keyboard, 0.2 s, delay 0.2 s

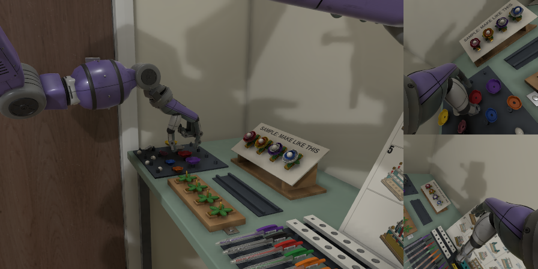R 192 -33 467, 0 100 0, 65 0 76, 96, tips 15 -12 123, 21 106 124, 4 106 125, -13 107 122. L -43 296 935, 0 100 0, -91 0 -41, 32, tips 15 -14 125, 15 -79 125, 7 -44 74, -10 -40 66. Base. Camera 339, 0 27 96, 100 -1 0

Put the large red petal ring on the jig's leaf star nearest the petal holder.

L> f5
